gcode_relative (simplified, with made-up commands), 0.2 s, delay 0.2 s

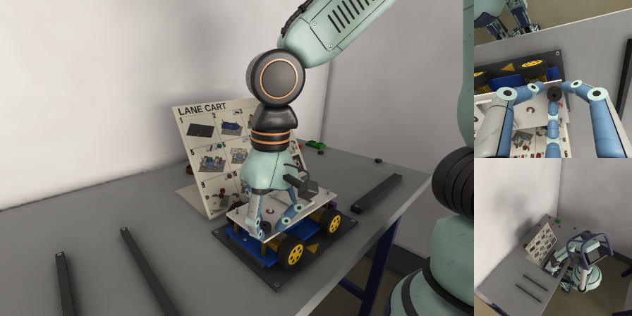R 213 225 94, 0 0 -100, 67 74 0, 32, tips 0 -24 146, 21 12 146, -21 12 147. Base. Camera -20 488 360, 71 -60 -37, -64 -77 0

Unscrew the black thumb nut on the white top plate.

G91 G1 X-0.4 Y1.2 Z0.0 A0.1 B-0.3 C-25.7 S32.0
